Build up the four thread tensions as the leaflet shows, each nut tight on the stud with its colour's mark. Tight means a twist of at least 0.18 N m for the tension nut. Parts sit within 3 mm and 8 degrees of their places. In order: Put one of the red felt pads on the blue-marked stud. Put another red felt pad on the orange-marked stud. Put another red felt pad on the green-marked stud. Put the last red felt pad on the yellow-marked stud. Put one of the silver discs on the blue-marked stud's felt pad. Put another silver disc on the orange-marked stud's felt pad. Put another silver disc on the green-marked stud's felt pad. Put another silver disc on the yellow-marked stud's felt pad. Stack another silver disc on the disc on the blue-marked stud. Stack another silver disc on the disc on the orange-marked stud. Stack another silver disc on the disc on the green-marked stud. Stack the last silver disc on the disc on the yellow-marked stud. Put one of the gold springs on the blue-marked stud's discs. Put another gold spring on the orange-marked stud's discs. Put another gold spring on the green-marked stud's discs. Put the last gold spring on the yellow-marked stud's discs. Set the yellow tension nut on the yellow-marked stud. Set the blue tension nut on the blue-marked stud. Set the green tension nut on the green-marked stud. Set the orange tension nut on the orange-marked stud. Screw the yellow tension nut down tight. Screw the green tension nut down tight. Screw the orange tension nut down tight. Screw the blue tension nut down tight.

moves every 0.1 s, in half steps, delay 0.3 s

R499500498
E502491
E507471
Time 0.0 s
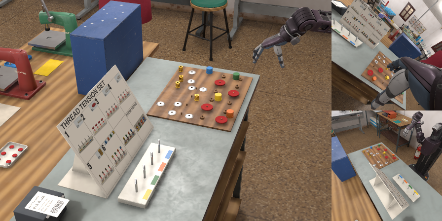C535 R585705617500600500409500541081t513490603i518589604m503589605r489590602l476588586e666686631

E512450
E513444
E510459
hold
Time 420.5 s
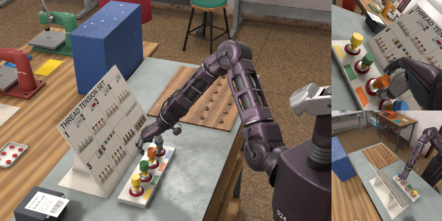C535 R479763565499600500403500476045t513510604i520568606m505568605r492533555l482533550e541669560

R501500497500388500500
R501500497500390500500
R502500499499412498500t500512500i500488500m500488500
R501500497499454498500
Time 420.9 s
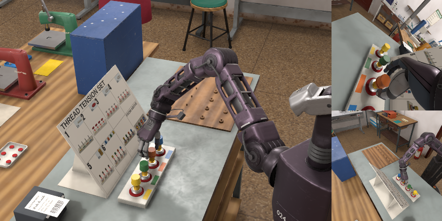C535 R479763566500600500443500418045t513511604i520568606m505568605r492533555l482533550e534675562

R501500497500484500500t500511500i499488500m500489500
R501498497500494500500t500504500
R501498497502520499500t501510497i499493498m500496498l500500499
R500500496502566499500t502522492i498488495m500491495r500500498l500500498
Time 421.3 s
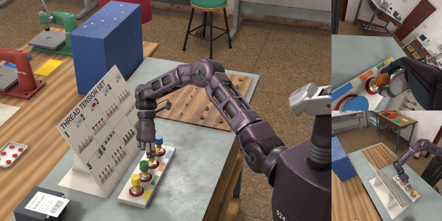C535 R479763566500600500501500400028t513519605i520559606m505559606r492533555l482533550e526685563

R501500497501600502500t503528489i498485494m499488494
R501498497499614503500t504529489r500500497l501500498
R501496497500614500500t505530488i498485495l501500498
R498498497500614500500t506530488r500500498
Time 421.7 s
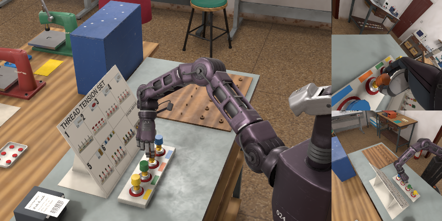C535 R479763566501600501483501401022t512520604i520556605m505555604r492533555l482533549e528682563

R498498497501614502500t507528489r500500498l500500498
R498496497501614502500t507527490i498487496m500491497r500500498l500500498
R498498497500612500500t507525491m500492497r500500498
R497498495500612500500t506524491i498488496r500500498l500501498e534524528
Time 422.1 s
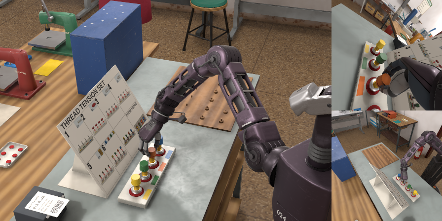C535 R479763566500600500416500446021t510521604i520555605m504554604r492533552l483533547e539671561

R498498494500612500500t505522492i498489496m501494497r500501498
R497498495500612500500t505520494i498489497m501494498e474530514
R496498493501614502500l500501499
R496498493503612501500t506521493m500493497r499501499
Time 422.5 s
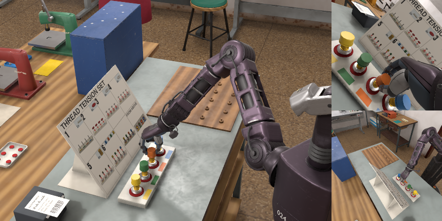C535 R479763566500600500404500527021t511521604i521556605m504554604r492533549l482533545e548671564

R497498495500590500500t503511497i499494498m500496498e442526494
R495498496500548500500t501500500i500500499m500499500r500500501l500499501
R495498496t500498500i500502500m500502500r501499501e483500492
R497498495501502502500t501496500i500504500m500504500
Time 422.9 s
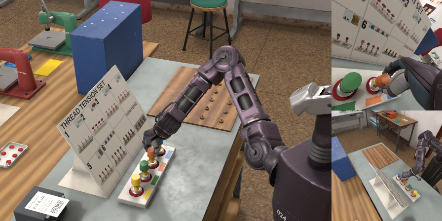C535 R480763566500600500455500589021t511521604i521556605m505555605r492534548l482534543e540677566

Rt501490500i500510500m500511500r500500502l500500501
R496500498500500500500t502490500i499510500m500513500r500500502l501499502
Rt501494500m500508500r499501504l500499504
Rt501498500r500500503
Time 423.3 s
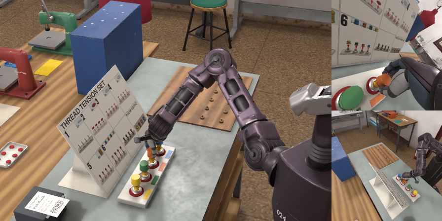C535 R480763566500600500475500597027t510519604i521559605m505558605r492534549l482533544e536678564

R501498497500476500500r500499502l500500502
R501498497500432500500r500500502l501500501
R501498497500400500500r500500502l501500501
R501498497500388500500t500501500l500500501
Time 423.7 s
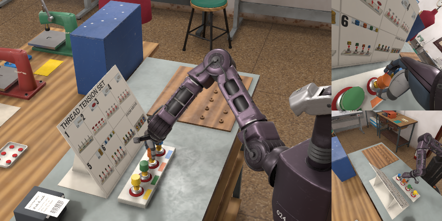C535 R479763566500600500475500597046t512510604i520568605m505569605r492534552l482532548e535678564

R501498497498386501500r500500501l500500501
R502498499498386501500
R501498497500388500500
R499498498501388502500e459484476
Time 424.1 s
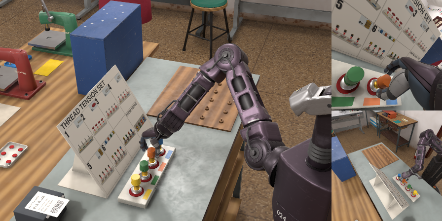C535 R479763566501600500423500564046t512510604i520568605m505569605r492534555l482532549e545674565

R499498498500386500500
R502500499499386498500
R502500499499388498500
R502500496500388500500
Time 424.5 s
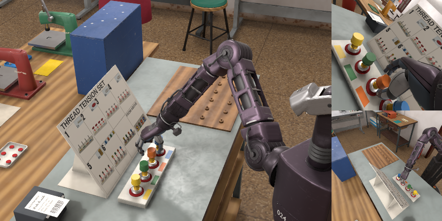C535 R479763566500600501403500476045t512511604i520568605m505569605r492534555l482532550e541669561

R502500496500388500500
R501500497499390498500
R500500500499414498500t500512500i500488500m500489500
R499500498500456500500
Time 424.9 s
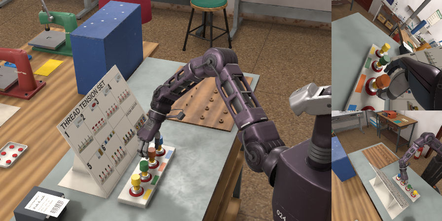C535 R479763565500600500444500417045t512511604i520568605m505569605r492534555l482532550e534675562

R501500497500484500500t500511500i500488500m500488500
R502498496500492500500t501502500i500499500m500499500
R501500497500520500500t502514496i499495498m500497498r500500499l500501499
R500500496502566499500t503526491i498489496m499492496r500500497l500500498
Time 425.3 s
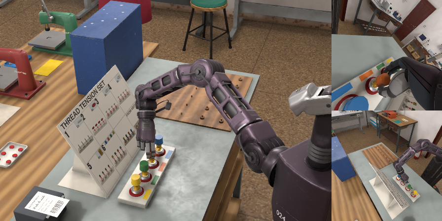C535 R479763566500600500501500400029t512519604i520559605m505561605r492534555l482532550e526684563

R500498496500600500500t504530488i498487495m499489495l501500498
R500498496501612502500t505531488i498484495m500488496l501500498
R500498496500616500500m500488496r500500498l501501498
R498498494500614500500t505531487r500500498l500500498
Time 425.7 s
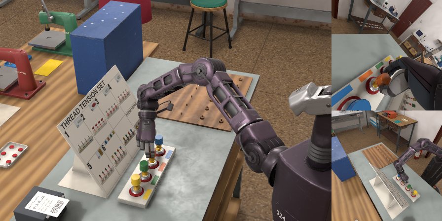C535 R479763566500600500482500402023t512521604i520557605m505556604r492534554l482533549e528682563

R497498495500614500500t506531487r500500498l500500498
R498498497500614500500i497487496m500489496r500500498l500500498
R498498497500614500500t508530488i497488496m500490496r499500498
R498498497500612500500t507528489m500491496r499501498l500501499e538526530
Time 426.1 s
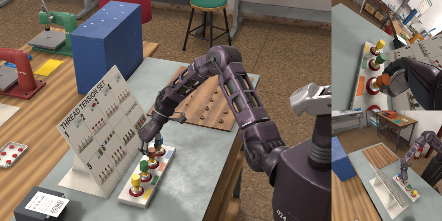C535 R479763566500600500416500447022t510521604i521555605m505555604r492534551l483533546e539671561

R497498495500614500500t507526490i498489496m500492496l500501499e510534527
R497498495501614502500t506525492i498489497m500492497
R497498495501614502500t506524492m500493497r500501499l500501499
R497498495500614500500t507524492e433528495
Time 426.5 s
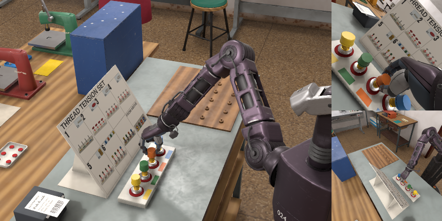C535 R479763566501600500403501526022t510521604i520556605m505555604r492534549l482533544e548671564

R497500495500590500500t504513497i499494499m500496499e438518488
R497500495500548500500t501500500i500500499m500499500r500499501l500499501
R498498497500516500500t500498500i500502500m500502500
Rt501496500i500504500m500504500
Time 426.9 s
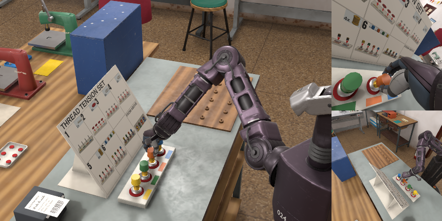C535 R480763566500600500455500589022t510521604i520556605m504555604r492535547l482535543e540677566

Rt501489500i500510500m501510500r500500501l500500501
Rt502490500i500510500m501513500r500500503l501499502
Rt502494500m501507500r500499503l501499504
Ri500502500r500500505
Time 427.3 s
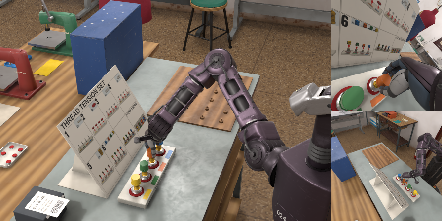C535 R479763566500600500475500597027t510519604i520558605m504558605r492534548l482534544e536679565

R499500498500476500500l500500503
R499500498500432500500r500501503l500500502
R502498499500402500500r500500502
R503496498501390502500l500500501
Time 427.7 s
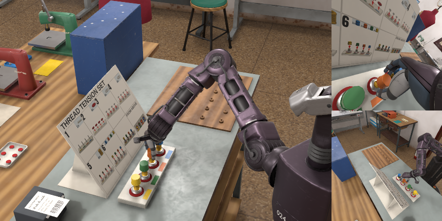C535 R479763566500600500475500597046t512510604i520568605m505569605r492533552l482533547e536679565

R503498498501386502500
R501500497500386500500
R499498498500388500500
R499498498500388500500t500501500e458482475
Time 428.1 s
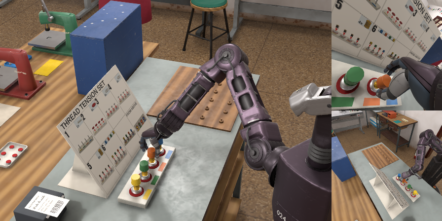C535 R479763566500600500423500564046t512510604i520568605m505568605r492534555l482533549e546674565

R501498497500386500500
R503500498499386498500
R502500499499388498500
R501500497499388498500
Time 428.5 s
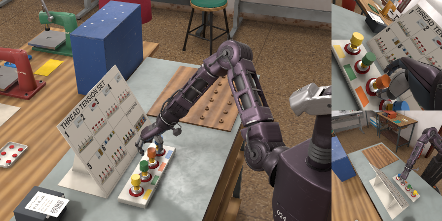C535 R479763566499600501401500487045t512510604i520568605m505568605r492534556l482533550e544669561

R501500497499388498500
R501500497500388500500
R501500497500414500500t500512500i500488500m500489500
R501500497499454498500
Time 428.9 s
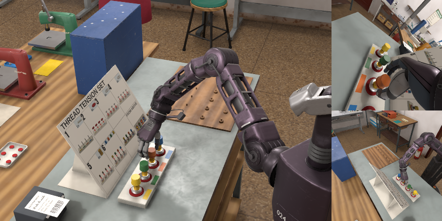C535 R479763565500600500452500412045t512511604i520568605m505568605r492534556l482533550e531679563

R501498497500484500500t500511500i500489500m500488500
R501498497500494500500t500498500m500496500
R501498497500520500500t501500500i499499500m500501500
R501500497500566500500t502513497i499493498m500497498r500500499l500500499
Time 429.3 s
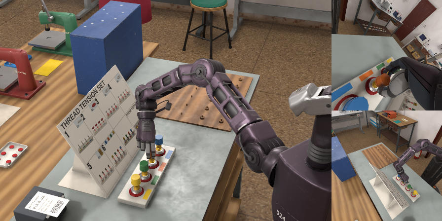C535 R479763565500600500501500400028t512519604i520559605m505560605r492534556l482533550e526685563

R501500497501600502500t503526492i498488496m500490496r500500497l501500498
R501498497500612500500t504530489i498486495m500488495
R501498497500616500500t505531487i498485494m499489495r500500497l501500498
R500498496500614500500l500500498
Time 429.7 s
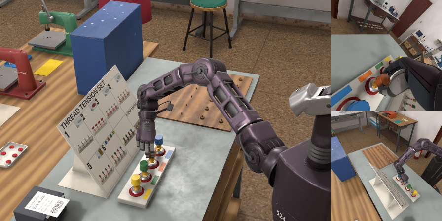C535 R479763565500600500482500402025t512519605i520556606m505556605r492534555l482533550e529682563

R500498496500614500500t507530488r500500498
R498498494500612500500t508528489i497487495m500490496r500500498l500500498
R500498496500614500500
R498498494500614500500t509525491i497488496m501492497r500500498l501501498
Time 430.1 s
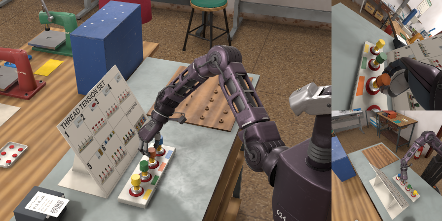C535 R479763566500600500410500456020t509521604i521554605m504554604r492533552l482533547e541670561

R498498494500612500500t509524492i497489497m501493498r500501498e507532526
R497498492500612500500t508523492l500501499
R495498492500614500500t507522492m500494497l500501499
R495498492500614500500t507521493m500494497r500501499
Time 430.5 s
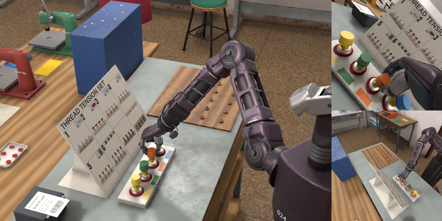C535 R479763566500600500404500527020t509521604i521555605m504554604r492533550l482533545e549672564

R496498493501588502500t504511498i499494499m500497499e441520490
R494498494501548502500t501500500i501500500m501500500r500499500l500499501e465508489
R494498494t501498500i500502500m500502500r500499501e485504495
R495498496498504501500t501496500i500504500m500504500
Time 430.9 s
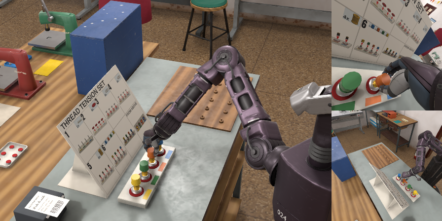C535 R480763566501600500455500589021t510521604i520556605m504554604r492534548l482535543e540678566

R495500496t502491500i500510500m500510500r500500501l500500501
R497500495500500500500t502489500i499510500m501513500r500500502l500500501
Rt502494500m501509500r500501504l500500503
Rm501503500r500500504l500500503
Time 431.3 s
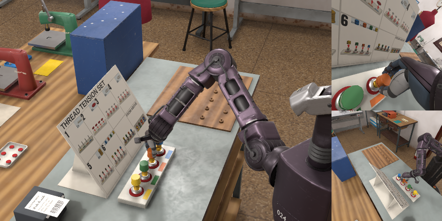C535 R480763566500600500475500597027t510518604i521558606m504557604r492534549l482534544e536679565

Rm500500501r500500503l500500503
R501500497500492500500
R500500500500454500500r499500502l500499502
R500498500500414500500
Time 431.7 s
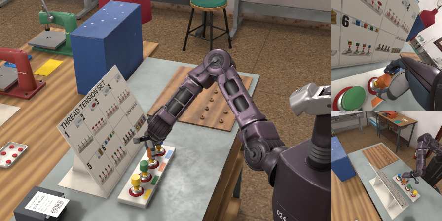C535 R479763566500600500475500597046t512510604i520568606m505569605r492534553l482534547e535679565

R503496498500392500500r500500501
R503498498500388500500
R501500497500388500500
R499498498500388500500
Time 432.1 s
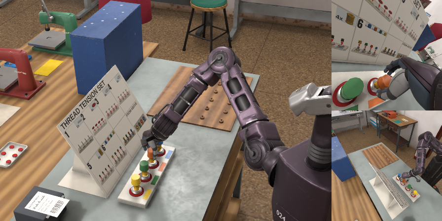C535 R479763566500600500437500578046t512510604i520568606m505569606r491534555l482533550e544674565

R499498498498388501500
R499498498498386501500e456496483
R501500497500388500500
R503500498500388500500
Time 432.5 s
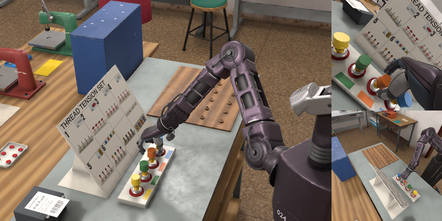C535 R479763566501600500402501517046t512510604i520568606m505569606r492534555l482533550e547670563

R501500497500390500500
R501500497499388498500
R501500497499388498500
R501500497500396500500t500507501i500494500m500494500
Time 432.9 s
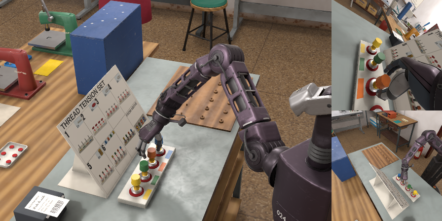C535 R479763566499600500428500431046t512510604i520568606m505569606r492534555l482533550e536675563

R501500497500434500500t500513501i500488500m500488500
R501500497502472499500t500512500i500488500m500487500
R501498497502490499500t501503499i500497499m500498499
R501498497500502500500t501512496i499494498m500495497r500500499l501500499
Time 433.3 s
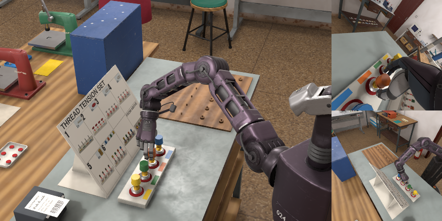C535 R479763566500600500490500401043t512511604i520567606m505567606r492534555l482533550e528683564

R501500497500544500500t503524492i499488497m500490496r500500497l501500498
R501498497500588500500t503531488i498484495m500486495
R502496496500608500500l501500498
R500498496500614500500t505531487i498484495m499488495r500500498l501500498
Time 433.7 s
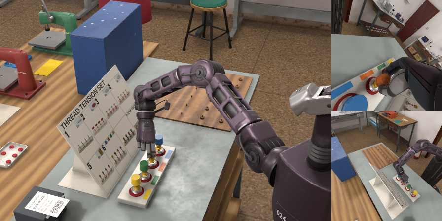C535 R479763566500600500499500400023t512521604i520557605m505556604r492534555l482533549e528684564

R500498496501614502500t507531487r500500498
R500498496501614502500i498486495r500500498l500500498
R498498497500614500500t508528489i497487496m500490496r500500498l500500498
R500498496500614500500t508526491i497488497m500491497r500500498
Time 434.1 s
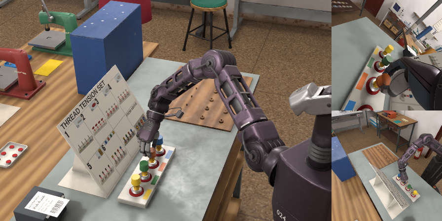C535 R479763566500600500429500430020t509522604i520555605m505554604r492534552l483533547e538673562

R498498494500614500500t508523492i498490497m500492497r500501498l500501499
R498498494500614500500t507521493i499490497m500494497l500501499
R498500494500612500500t506519495i499491497m500495498r499501499
R497500492500612500500t506517495i499492497r499501499l500501499e459530510
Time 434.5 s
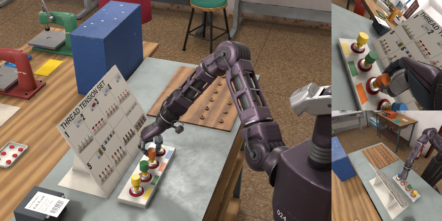C535 R479763566500600500400500495021t510521604i520555605m505554604r492534550l483533545e545669562

R496498493501612502500
R496498493503606501500t504513497i499493499m500496499e431528492
R496498493500570500500t502505500i500498500m500499500e449520490
R494500494500530500500t500499500i500501500m500501500r500499500l500499501
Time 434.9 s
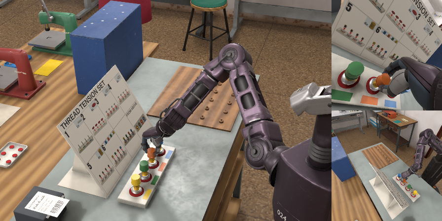C535 R480763566500600500429501571022t511521604i520556605m505555604r492535548l482534544e545675566

Rt501497500i500503500m500503500
R497500495t502495500i500505500m500504500
R498500497500500500500t502489500i500511500m500512500r500499502l500500502
Rt501491500m500512500r500500505l500500503
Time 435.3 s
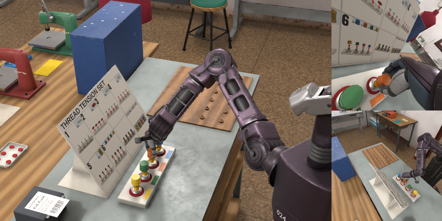C535 R480763566500600500474500597024t510520605i520557606m505556605r491535548l482534543e536679565

Rt501495500i499505500m500507500r500500504
R501498497m500501500r500499503
R501498497500494500500t500501500r500500502l500500501
R499498498500460500500t500501500r500501503l500500501
